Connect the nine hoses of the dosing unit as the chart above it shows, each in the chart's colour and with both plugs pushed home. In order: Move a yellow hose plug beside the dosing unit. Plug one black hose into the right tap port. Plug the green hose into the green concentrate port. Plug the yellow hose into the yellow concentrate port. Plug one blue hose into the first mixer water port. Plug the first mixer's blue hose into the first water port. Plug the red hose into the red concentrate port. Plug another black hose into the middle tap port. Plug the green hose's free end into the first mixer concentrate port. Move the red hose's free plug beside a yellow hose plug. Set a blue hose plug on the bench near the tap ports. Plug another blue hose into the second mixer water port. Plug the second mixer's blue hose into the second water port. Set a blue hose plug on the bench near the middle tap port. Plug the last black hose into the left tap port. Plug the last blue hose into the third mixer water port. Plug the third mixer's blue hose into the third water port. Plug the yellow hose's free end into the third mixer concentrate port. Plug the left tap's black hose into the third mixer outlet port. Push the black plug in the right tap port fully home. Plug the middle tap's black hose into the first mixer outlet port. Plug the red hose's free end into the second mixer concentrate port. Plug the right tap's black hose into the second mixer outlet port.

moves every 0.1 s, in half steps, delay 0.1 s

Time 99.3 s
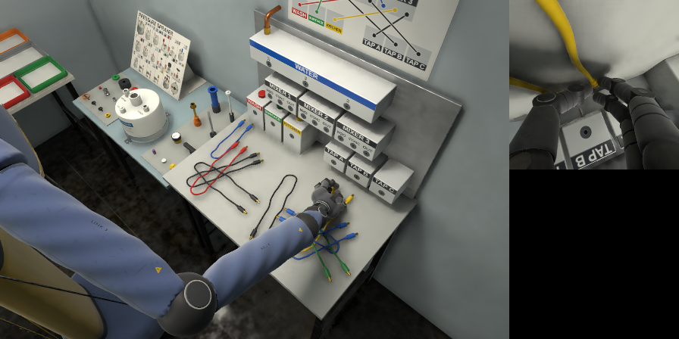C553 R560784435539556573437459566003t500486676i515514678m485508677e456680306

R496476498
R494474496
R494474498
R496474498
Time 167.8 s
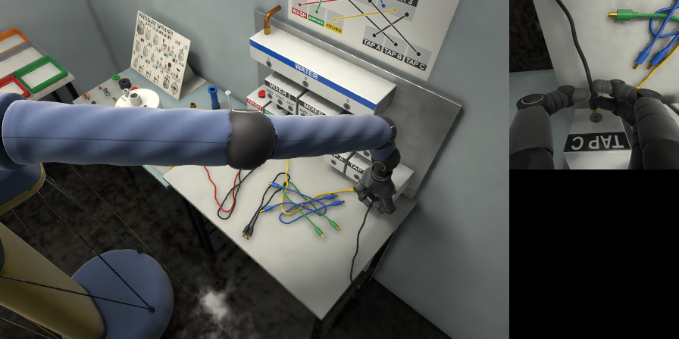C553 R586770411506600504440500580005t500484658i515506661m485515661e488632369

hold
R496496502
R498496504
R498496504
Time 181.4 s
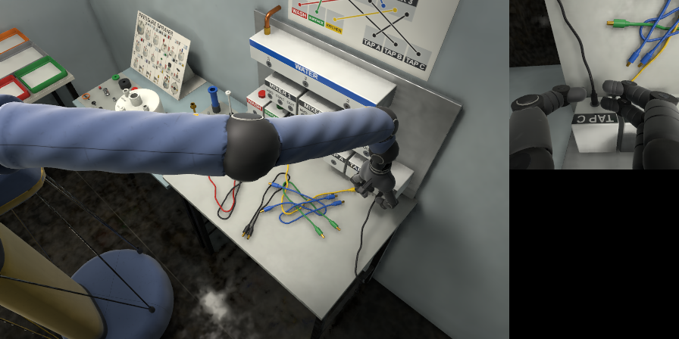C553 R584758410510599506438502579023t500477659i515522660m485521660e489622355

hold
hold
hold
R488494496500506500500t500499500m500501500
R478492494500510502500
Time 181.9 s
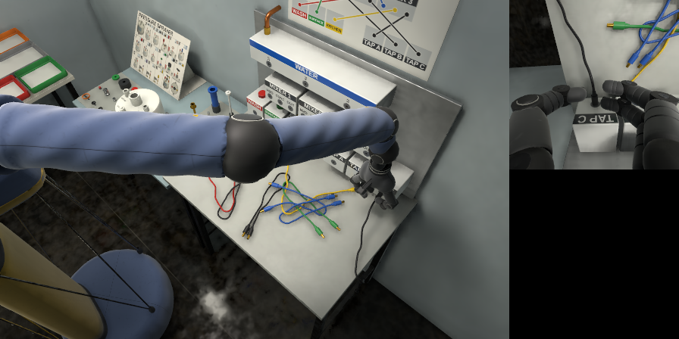C553 R584757409510599506438501579023t500477659i515522660m485521660e489621354

R468490491500516502500
R458490493500522502500
R448492489500528502500
R442492489500532502500
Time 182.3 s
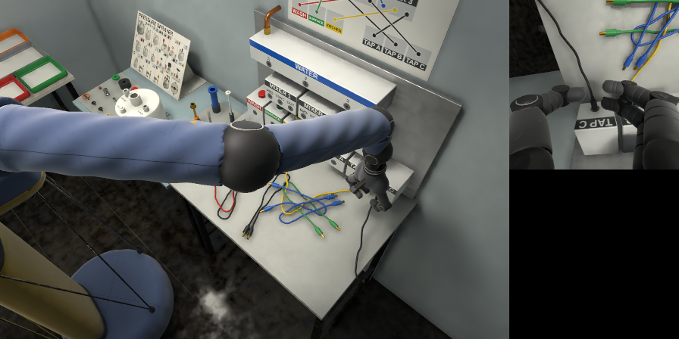C553 R578756407509599505448501585024t500476659i515522660m485522661e489619347

R444496487500536502500
R450500489500536502500e496506478
R456506491500534504500
R458508493500534502500
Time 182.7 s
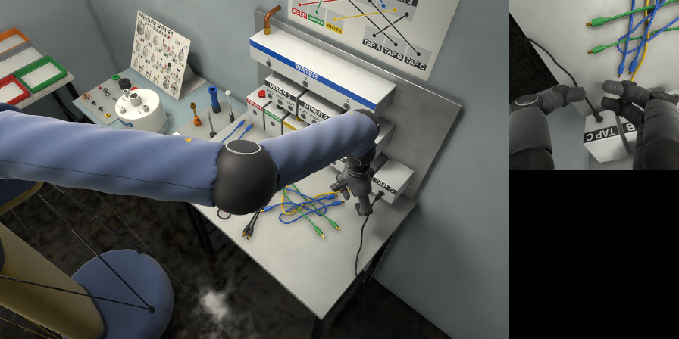C553 R567756405510599502471500596024t500476659i515522660m485522661e487619337

R460512495500534502500
R464514493500536502500
R468514495502536502500
R468516495500534500500
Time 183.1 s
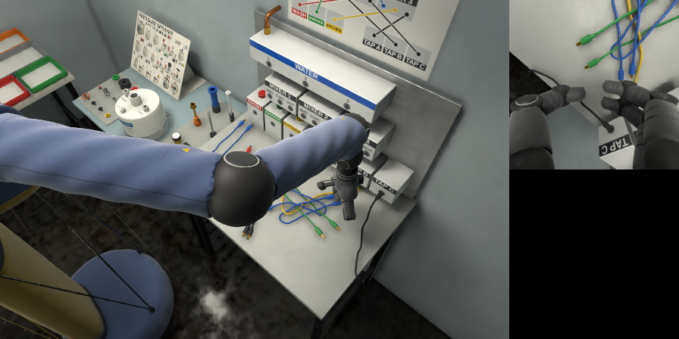C553 R560759404509600500497500600024t500476659i515522660m485522661e486621332

R470516495500534500500
R472516495500536500500
R472518495500536500500e500516504
R472516497500534500500
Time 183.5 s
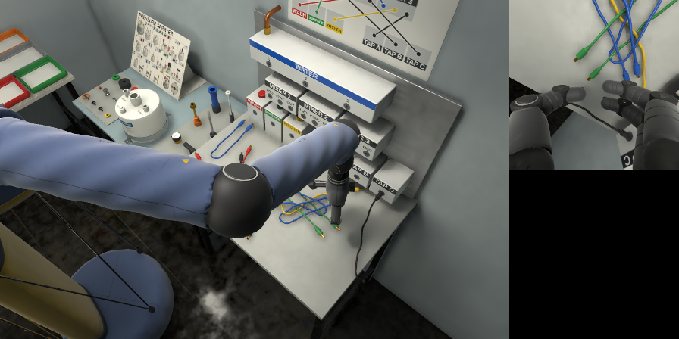C553 R554763402508600498523500597024t500476659i515522660m485522661e485625329

R472516497500534500500
R472516495500534500500
R472516495500536500500
R472516495500536500500
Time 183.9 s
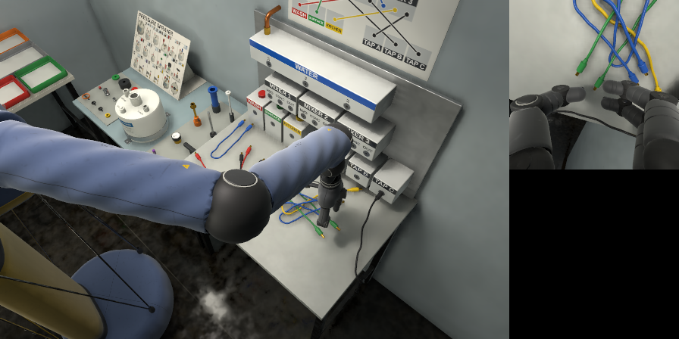C553 R548768401508600496547500588024t500476659i515522660m485522661e485628328

R472516497500534500500
R470518495500534502500
R474514497500530500500
R480512496500524500500
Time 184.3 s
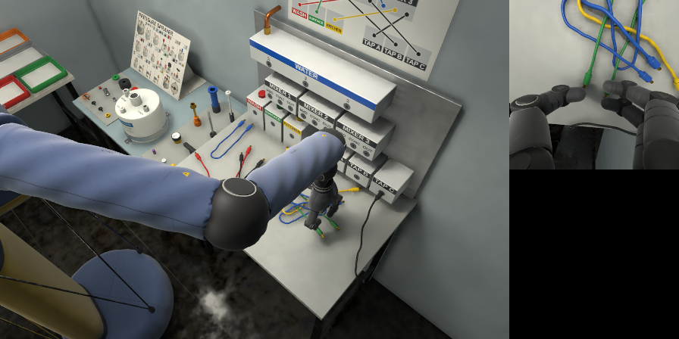C553 R543772400506600494568500573024t500476659i515522660m485522661e484631327

R484508498500518500500e500508510
R488504500500514500500
hold
hold
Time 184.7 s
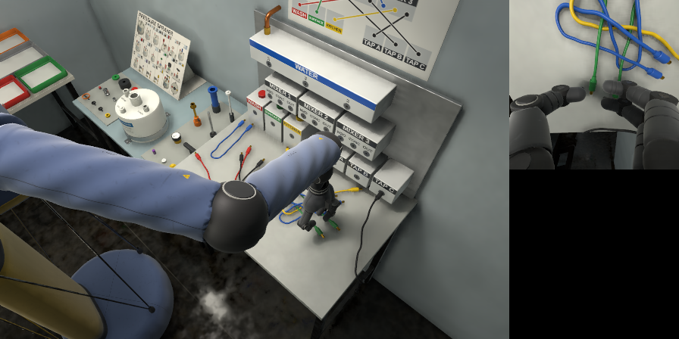C553 R540775400505600493578500562024t500476659i515522660m485522661e483633327

hold
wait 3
R498498500
hold
hold
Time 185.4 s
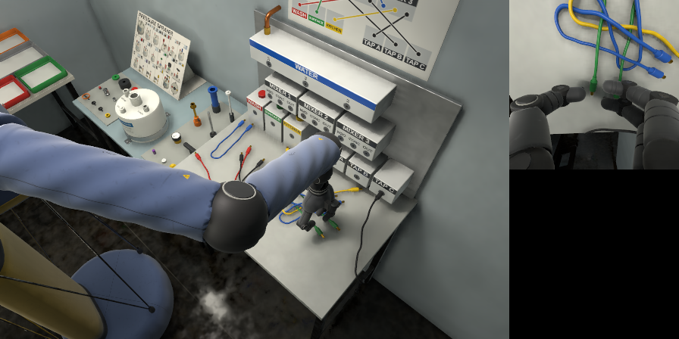C553 R540775400505600493579500562024t500476659i515522660m485522661e483633327

hold
R498500500500502500500
R498504500
R498510500500504500500
R498514498500506498500
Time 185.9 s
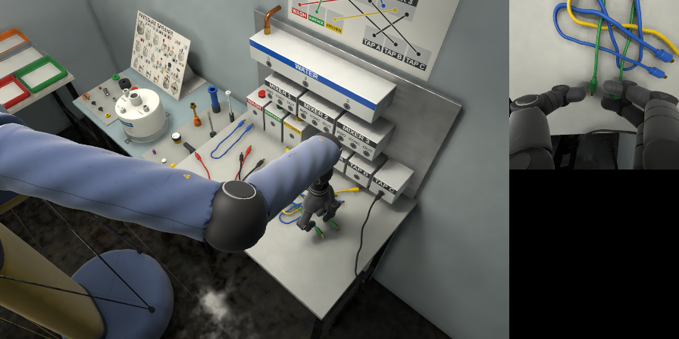C553 R540776400505600493579500561024t500476659i515522660m485522661e483633328

R498520498500506498500
R498522498500506500500
R496524498500506500500
R496524498500506498500
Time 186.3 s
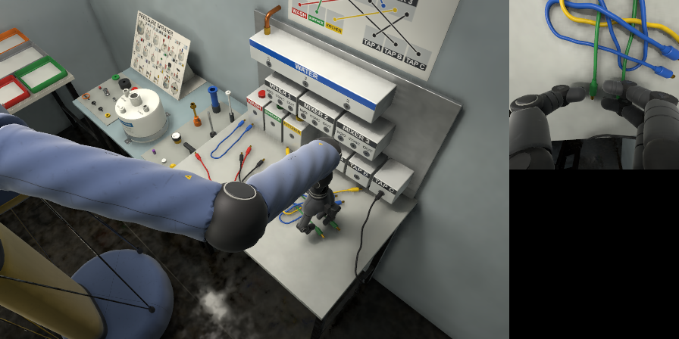C553 R540781399505600493582500557024t500476659i515522660m485522661e483636329

R496522498500504498500
R496518498
R496514498
R498508500
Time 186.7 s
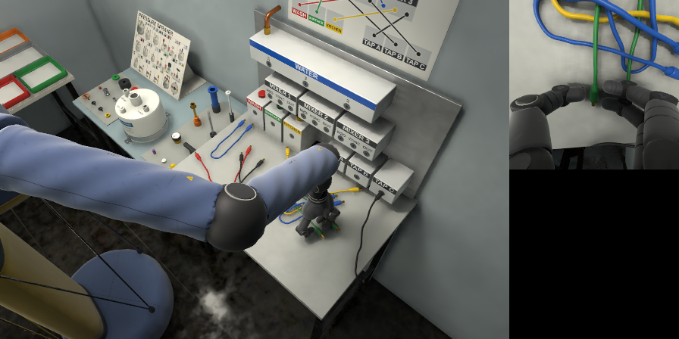C553 R540786399505600493584500555024t500476659i515522660m485522661e483640331

R498500500
hold
hold
hold
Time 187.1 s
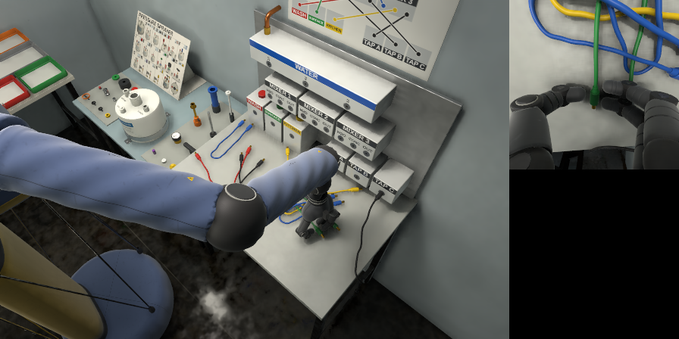C553 R540788398505600493584500555024t500476659i515522660m485522661e483640331

R498498500
R498500500
R496502500
R496504500500502500500
R496504500
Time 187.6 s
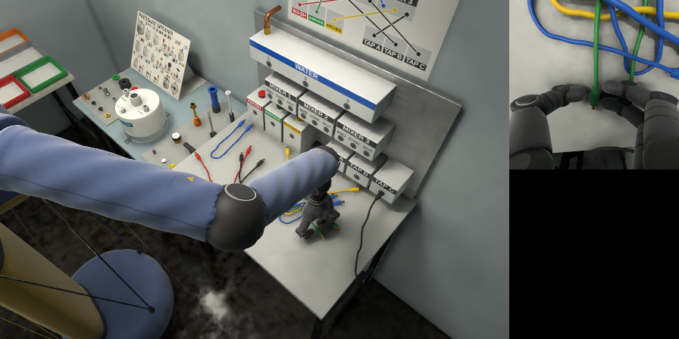C553 R540788398505600493584500555024t500476659i515522660m485522661e483641331

R498502500
R498504500
R498506500
R498496500i500501501
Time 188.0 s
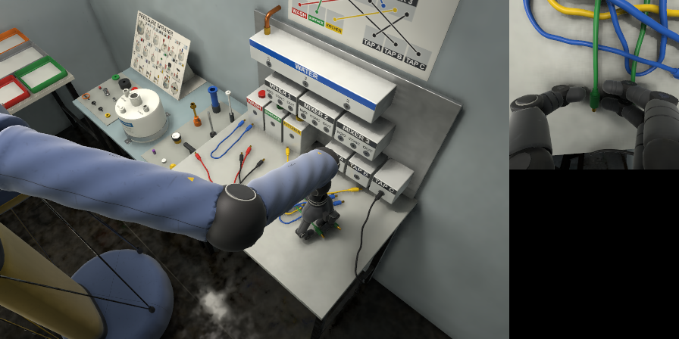C553 R540790398505600493584500554024t500476659i515522659m485522660e483642332

hold
Ri500502501
Ri500501501
R496496500
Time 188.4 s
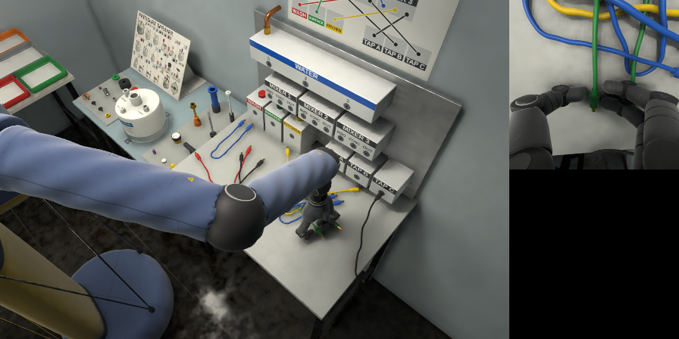C553 R540790398505600493584500554024t500476659i515522659m485522660e483642332

hold
hold
Ri500501501
Rt500503500i500498501m500497500
Rt500505500i500495501m500495500
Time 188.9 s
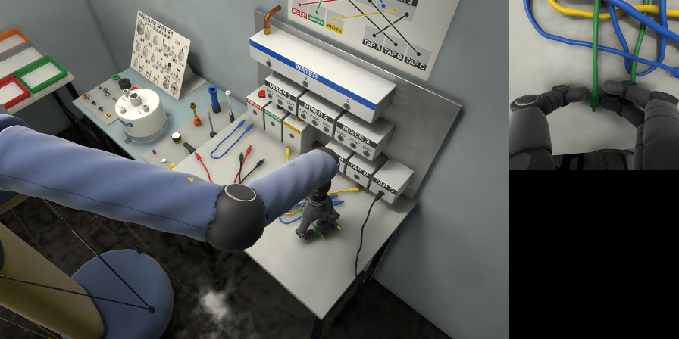C553 R540789398505600493584500554024t500476659i515522660m485522660e483642331

R496498500t500505500i500495500m500495500
Rt500504500i500495500m500495500
Rt500503500i500495500m500494500
Rt500503500i500495500
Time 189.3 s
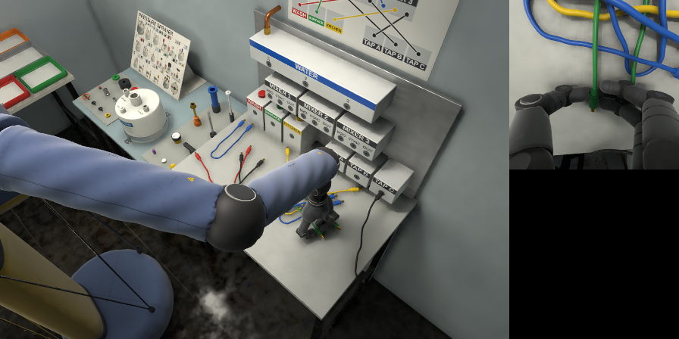C553 R540789399505600493584500554014t500481659i515517660m485517660e483642332

Rt500498499i500495500m500500499
Rt500498499i500495500
R498498500i500495500
Ri500495500
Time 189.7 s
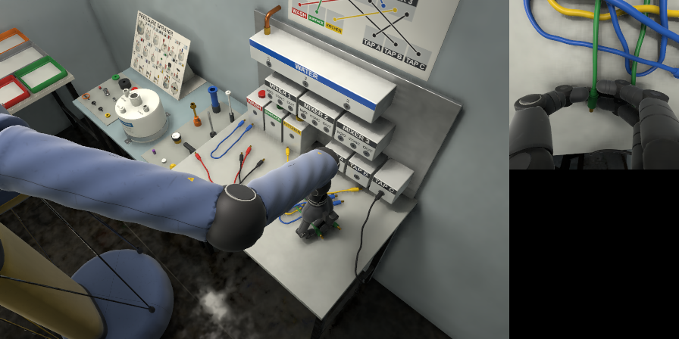C553 R540790398505600493584500554012t500480659i515512660m485516660e483642332

Ri500495500
Rt500503500i500500499m500499500
Rt500505498i500499499m500497499
Ri500500499
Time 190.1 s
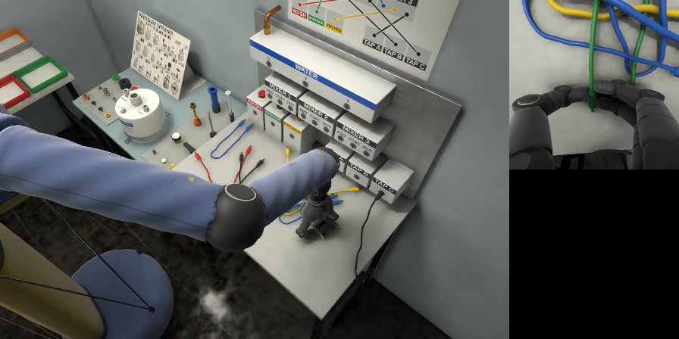C553 R540790399505600493584500554011t500479659i515508660m485516660e483642332

Rt500503499i500499500m500498500
Rt500503499
hold
Rm500498499
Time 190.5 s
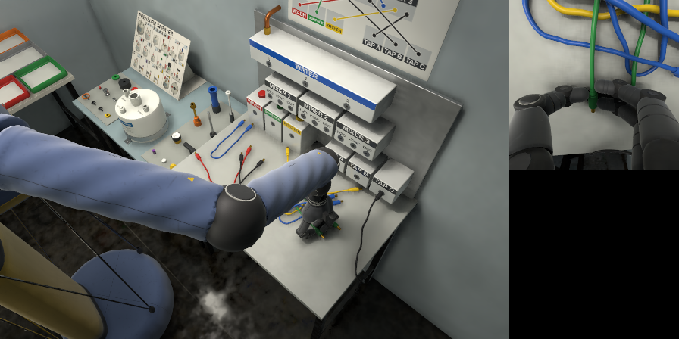C553 R540790398505600493584500554010t500480658i515510660m485516660e483642332

hold
hold
hold
hold
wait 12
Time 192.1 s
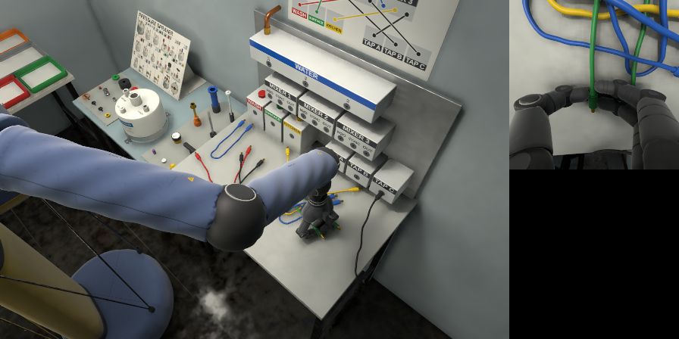C553 R540790398505600493584500554009t500481658i515510660m485515660e483642332

hold
hold
hold
hold
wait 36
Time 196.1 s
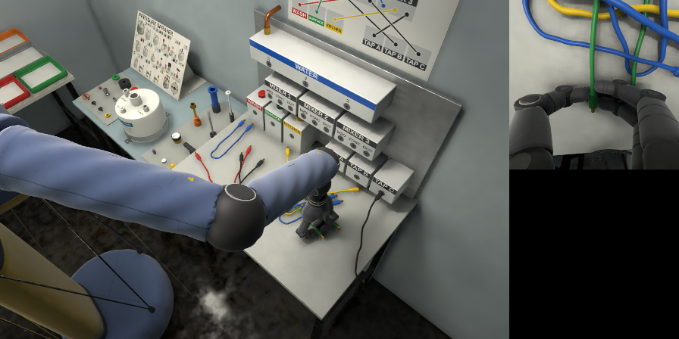C553 R540790398505600493584500554009t500481658i515510660m485515660e483642332

hold
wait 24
Rt500504499i500498499
Rt500503499
hold
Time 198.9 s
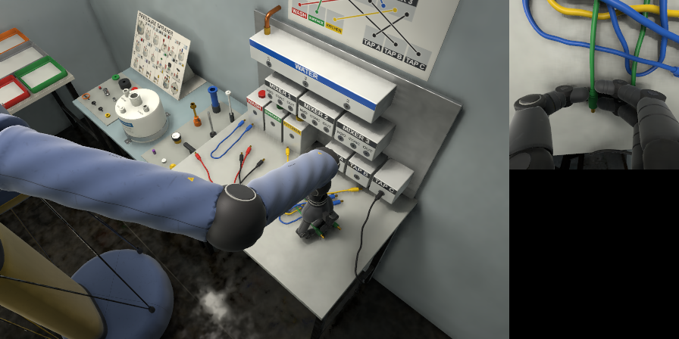C553 R540790398505600493584500554009t500481659i515510660m485515660e483642332

hold
R498496500
Rt500505498i500497499m500496499
R498494500t500506497i500496498m500495498
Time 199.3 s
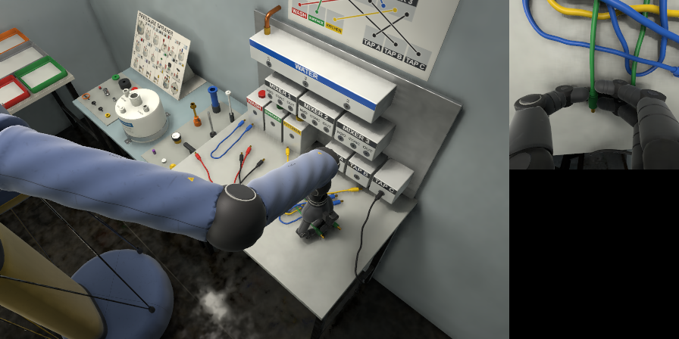C553 R540790398505600493584500554009t500481659i515510660m485515660e483642332

hold
R496492500t500506497i500495498
R496490500
R498488500
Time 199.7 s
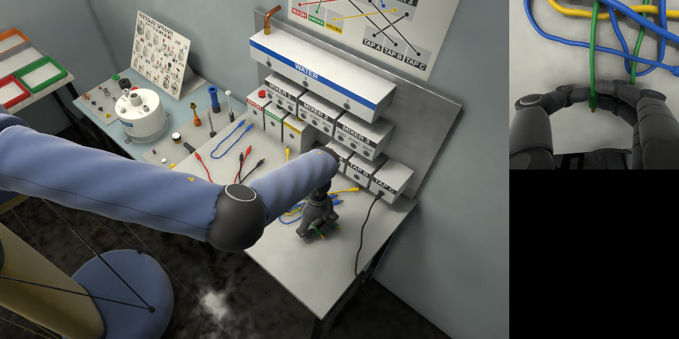C553 R540789398505600493584500554008t500482658i515510660m485515660e483642331

R496488500
R496488500
R498490500
R498492500
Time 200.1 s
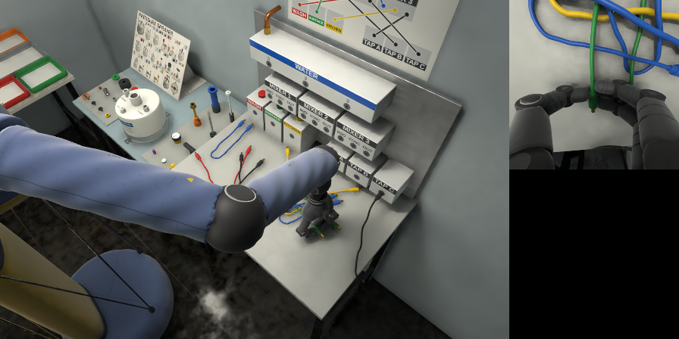C553 R540787398505600493584500554008t500482658i515509660m485515660e483641331

hold
R498494500
hold
hold
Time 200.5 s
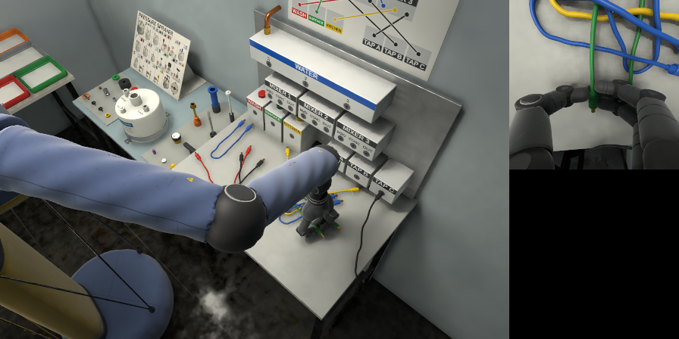C553 R540787399505600493584500554008t500482658i515510660m485515660e483640331

hold
hold
R496496500
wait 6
R496488502500498500500
R492480502
R490470504500496500500
R486462506500494500500
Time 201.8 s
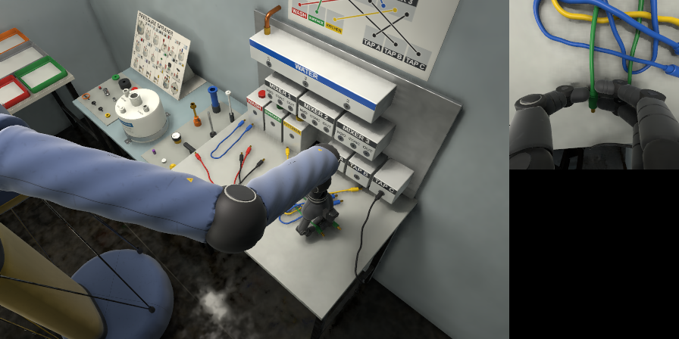C553 R540785399505600493584500555008t500482658i515510660m485515660e483640330

R482452510500492500500
R480444512500492500500
R482440512500492500500e504474494
R482442510498490502500m500495498
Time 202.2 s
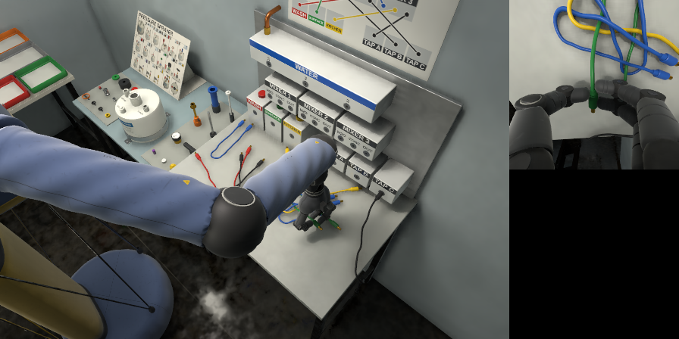C553 R537776401506600493581499559008t500482658i515510660m485515660e483635326

R480442510498486502500
R478444510500484502500t500507497i500494497m500494498
R480442510500484500500t500506497i500495497m500495498
R480442512500482500500t500507497i500494497m500494498
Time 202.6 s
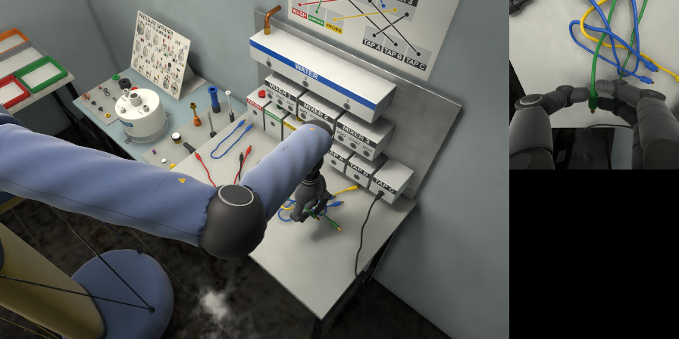C553 R533765403506600493574500567008t500482658i515510661m485515660e483629322

R480442514500480502500t500508496i500493496m500493497
R480442514500480502500t500509496e502474496
R480444514498480502500i500492496
R480442514498480500500
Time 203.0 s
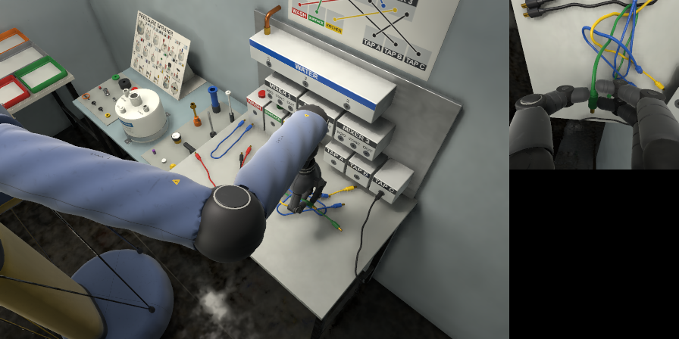C553 R529753405507600494564500576007t500482658i515510661m485515660e483624319

R478442514500478500500
R480442514500478502500
R480444514500480502500
R480442516500480502500
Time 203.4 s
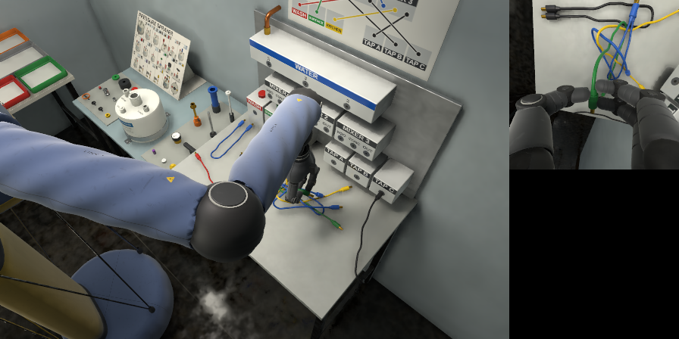C553 R526741408508600495552500586007t500483658i515510661m485515660e482619318

R480442512500480500500e502474500
R482444512500480500500e502464500
R482452510500482502500
R484460510500486502500e504470506
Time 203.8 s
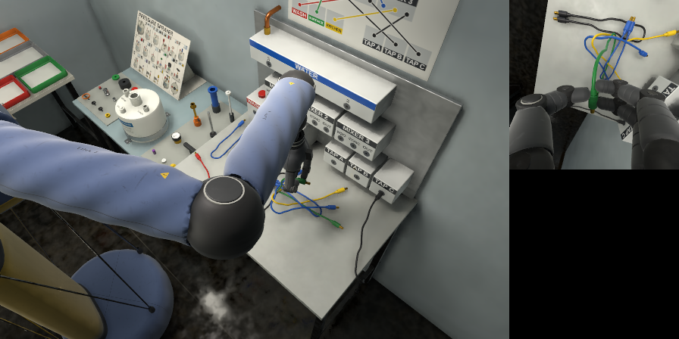C553 R522730411509600497538500592007t500483658i515510661m485515660e482613316

R488470508498488500500
R492474506498492500500e504480506
R494486502500496502500
hold
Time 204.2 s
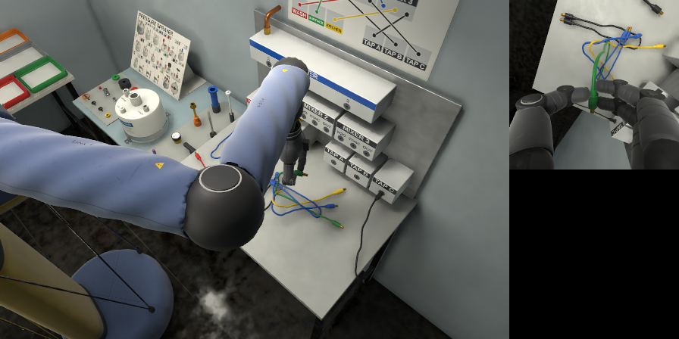C553 R520724413509600497530500595007t500483658i515510661m485515660e483607317

hold
hold
hold
hold
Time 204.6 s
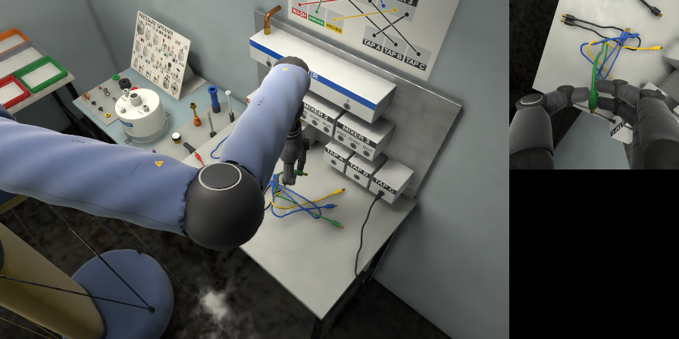C553 R520724413508600497529500596007t500483658i515510661m485515660e483607317

hold
hold
hold
hold
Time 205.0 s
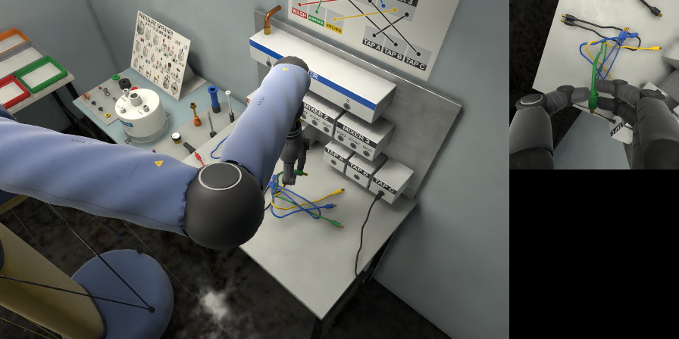C553 R520724413508600497529500596007t500483658i515510661m485515660e483607317

hold
hold
hold
hold
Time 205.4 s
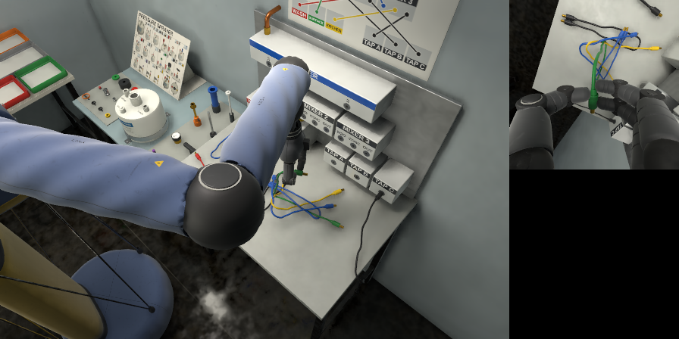C553 R520724413508600497529500596007t500483658i515510661m485515660e483607317

hold
hold
hold
hold
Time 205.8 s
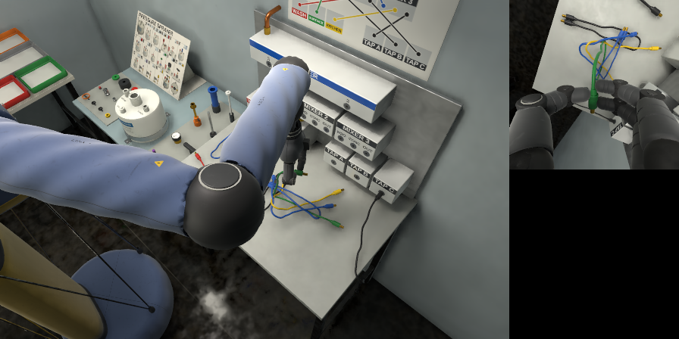C553 R520724413508600497529500596007t500483658i515510661m485515660e483607317

hold
hold
hold
hold
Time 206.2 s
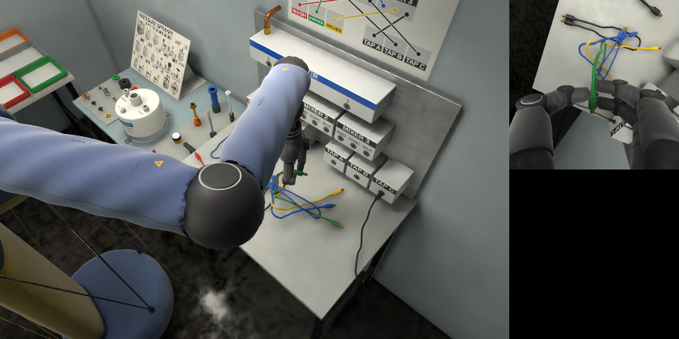C553 R520724413508600497529500596007t500483658i515510661m485515660e483607317

hold
hold
hold
hold
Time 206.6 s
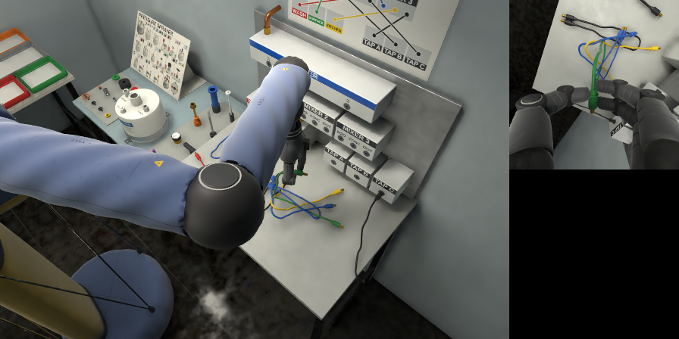C553 R520724413508600497529500596007t500483658i515510661m485515660e483607317

hold
hold
hold
hold
